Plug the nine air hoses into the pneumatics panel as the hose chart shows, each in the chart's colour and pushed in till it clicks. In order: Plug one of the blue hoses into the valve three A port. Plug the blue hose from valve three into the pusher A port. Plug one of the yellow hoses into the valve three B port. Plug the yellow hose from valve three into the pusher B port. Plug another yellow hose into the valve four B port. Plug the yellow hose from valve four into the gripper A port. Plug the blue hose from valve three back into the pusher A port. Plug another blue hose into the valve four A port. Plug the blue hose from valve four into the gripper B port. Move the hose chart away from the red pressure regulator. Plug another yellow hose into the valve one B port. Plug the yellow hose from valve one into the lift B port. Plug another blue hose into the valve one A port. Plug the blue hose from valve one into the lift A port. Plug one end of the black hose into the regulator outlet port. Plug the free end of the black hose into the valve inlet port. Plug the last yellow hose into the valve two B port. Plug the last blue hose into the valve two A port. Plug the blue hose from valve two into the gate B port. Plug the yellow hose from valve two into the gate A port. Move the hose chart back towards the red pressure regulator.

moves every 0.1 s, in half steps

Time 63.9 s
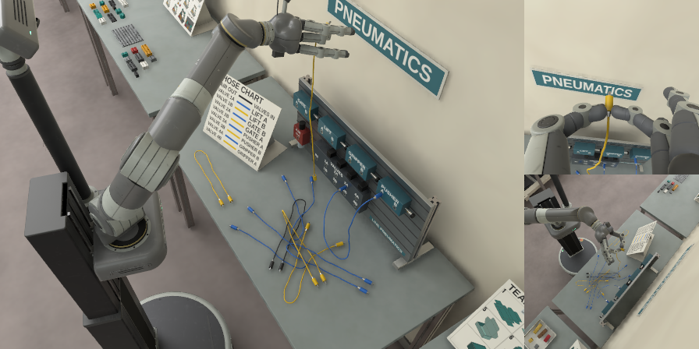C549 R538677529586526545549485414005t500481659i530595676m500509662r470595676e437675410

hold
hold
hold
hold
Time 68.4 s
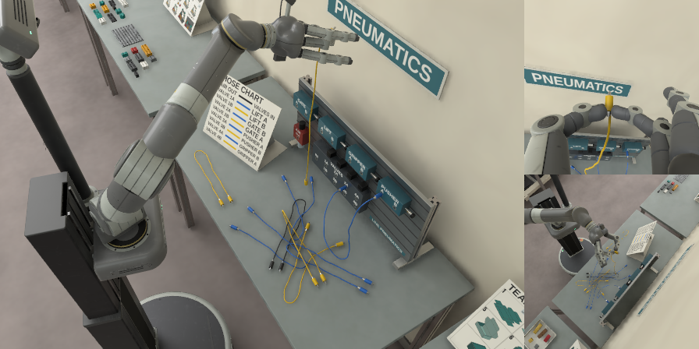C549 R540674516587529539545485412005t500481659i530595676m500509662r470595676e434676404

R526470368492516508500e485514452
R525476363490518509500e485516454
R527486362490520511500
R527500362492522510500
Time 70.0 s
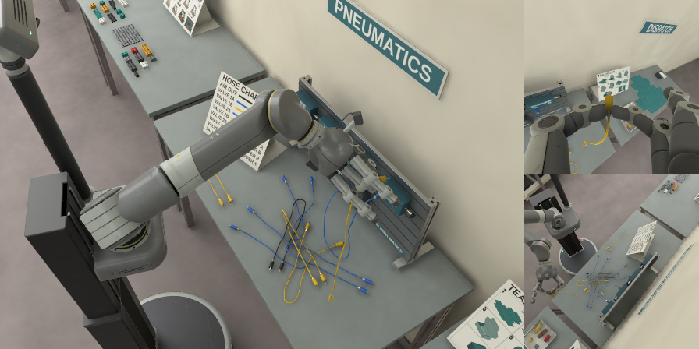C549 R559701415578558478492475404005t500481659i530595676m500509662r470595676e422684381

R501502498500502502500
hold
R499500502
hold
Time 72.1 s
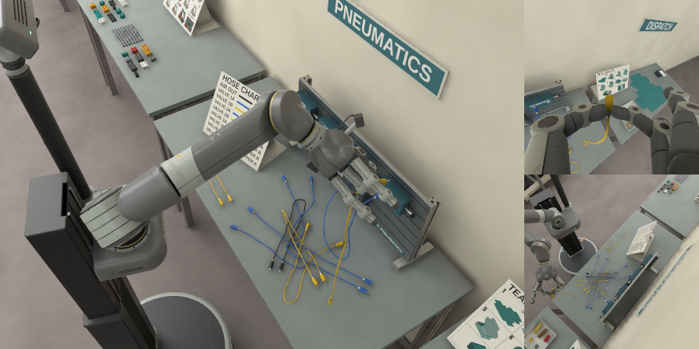C549 R559701414578559477491475404005t500481659i530595676m500509662r470595676e422684382

hold
hold
hold
R497512495
R489528488
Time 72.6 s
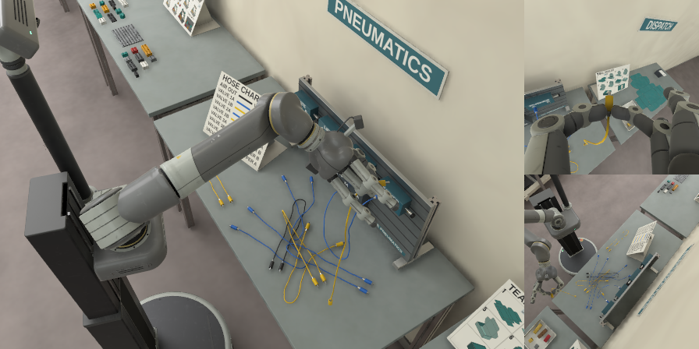C549 R558703414578559477491475404005t500481659i530595676m500509662r470595676e421684381

R474548486499502502500
R460562487e465508475
R446560505e458504479
R437552521499502502500e455492492
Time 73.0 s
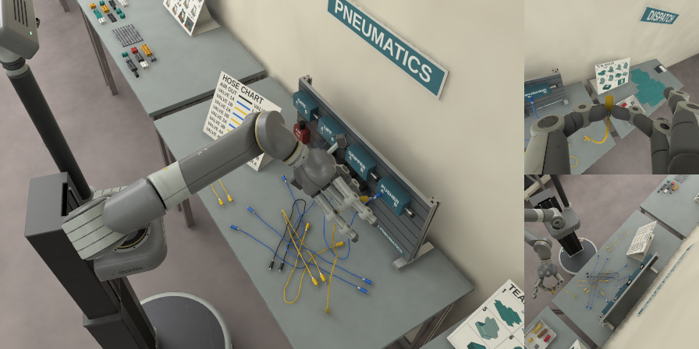C549 R548716413577559476490474404005t500481659i530595676m500509662r470595676e414686376

R432544535497502503500e458484506
R433542545497502503500e462480513
R436546552497504507500e473474525
R440552559498504509500
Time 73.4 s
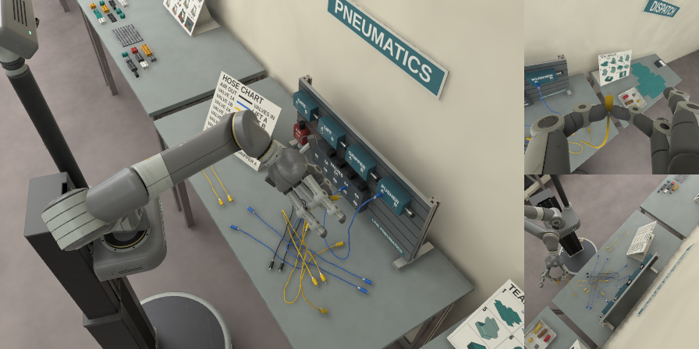C549 R535724421576560473489472405005t500481659i530595676m500509662r470595676e405681379

R449560572496504509500
R455566580496506511500
R464572589499506513500
R470576589498504511500
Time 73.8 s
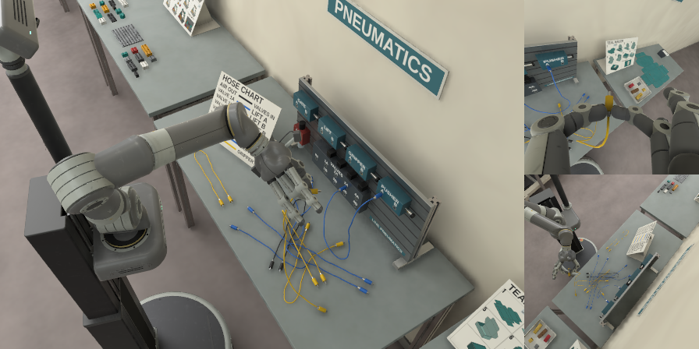C549 R524741441570565469487469406005t500481659i530595676m500509662r470595676e407672394

R479574583497502507500
R484572578497500503500
R491560564498498499500
R495546547499496496500
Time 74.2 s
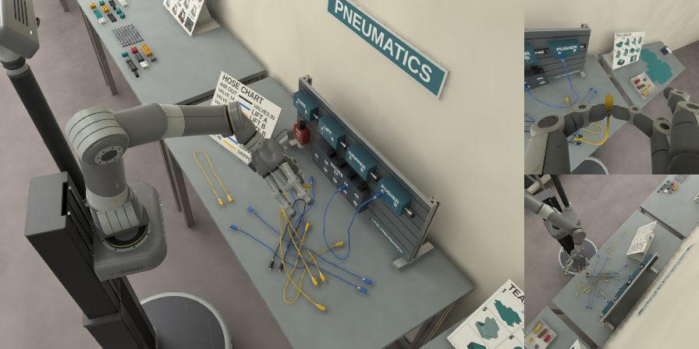C549 R521756457569564466486466407005t500481659i530595676m500509662r470595676e411664418

R498536533501496496500e513494546
R501534529499496496500e525500529
R501534531499496496500e541508509
R502538534499494494500e561518490
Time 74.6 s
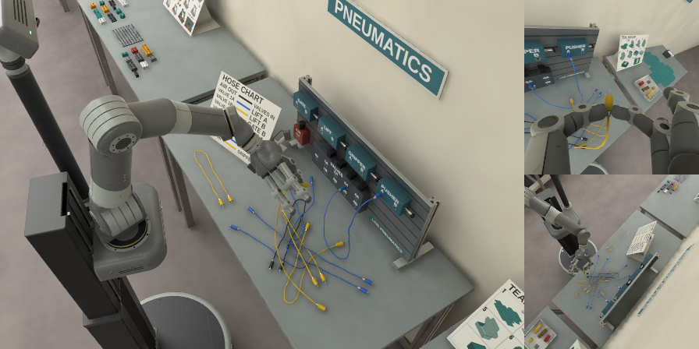C549 R521764464572561467487465407005t500481659i530595676m500509662r470595676e417663425

R504546536500494492500e586532480
R505552540501492487500e602544480
R508554543501492485500e608554487
R512564551505490478500e610562505
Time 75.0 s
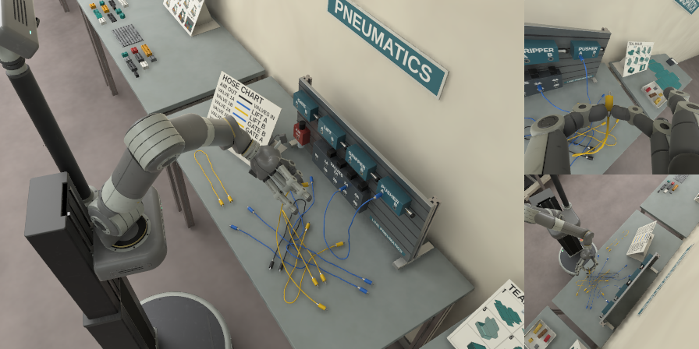C549 R523775473580553472489467406005t500481659i530595676m500509662r470595676e438673422

R520578557513486468500e615574526
R523582554522482462500e614586530
R524578542530480460500e606594520
R521572530534476463500e589594512
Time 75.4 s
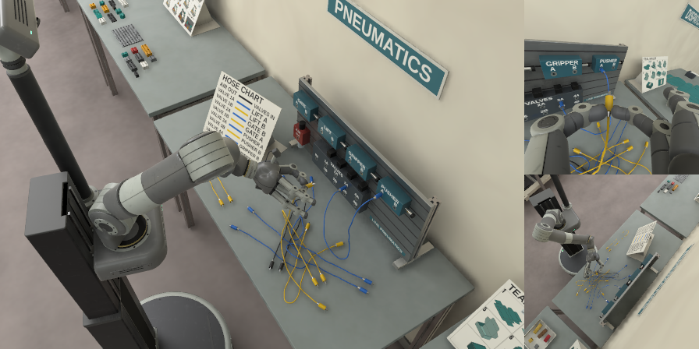C549 R529792484594532491495487401005t500481659i530595676m500509661r470595676e463691427

R514572523534468471500
R509572522532464480500
R503576520530464497500
R499582521528462514500e512536464
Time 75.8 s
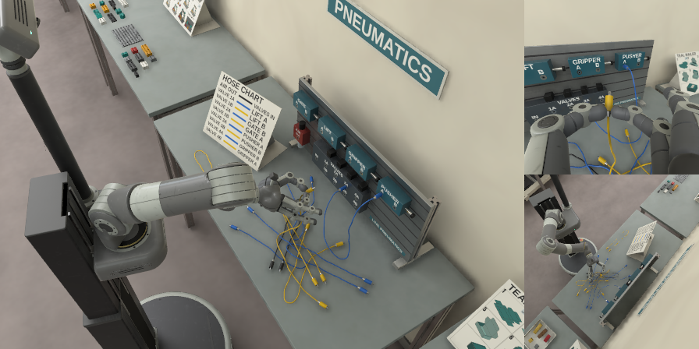C549 R530809491595522522520511403005t500481659i530595676m500509661r470595676e476711422

R497574521519464526500
R498560517507472537500
R499548513500478543500
R501540512496480544500
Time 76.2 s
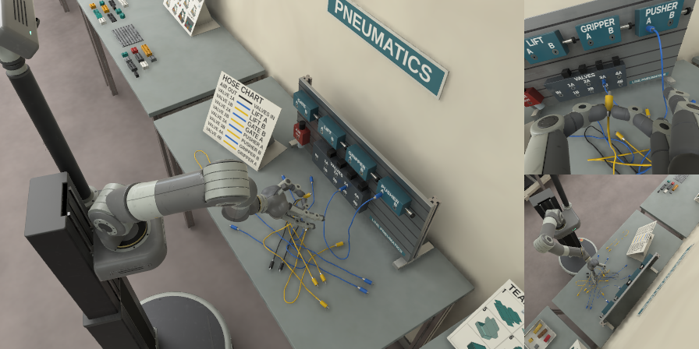C549 R529823496580544542534525409005t500481659i530595676m500509661r470595676e474707421

R500536510494482545500
R502534510492484543500
R514550517492482543500
R534568529492482543500
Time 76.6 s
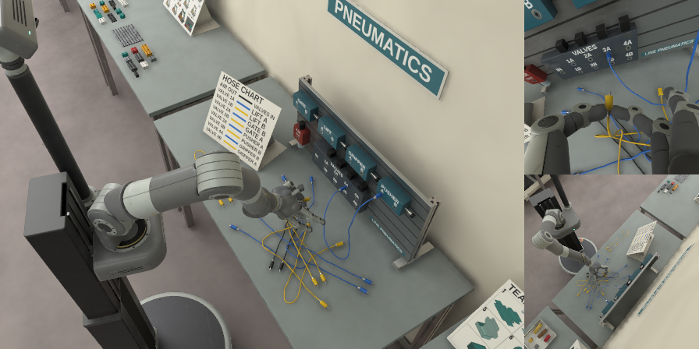C549 R530835500556568548536532412005t500481659i530595676m500509661r470595676e470701422

R554582537493486532500
R569584541495492515500
R573574540
R576554542
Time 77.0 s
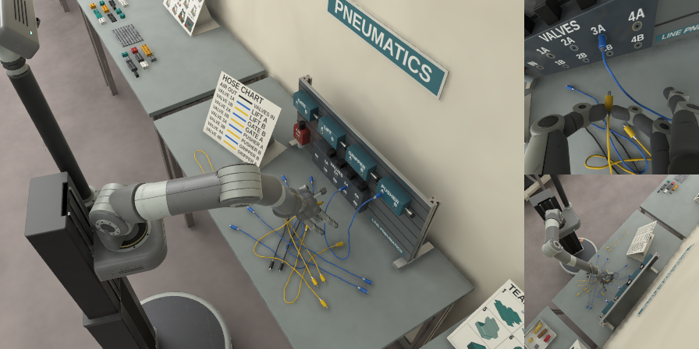C549 R545853510545575549537534414005t500481659i530595676m500509661r470595676e481718428

R573532538t500524484i500499500m500465471
R568512535
R556498530
R540496521
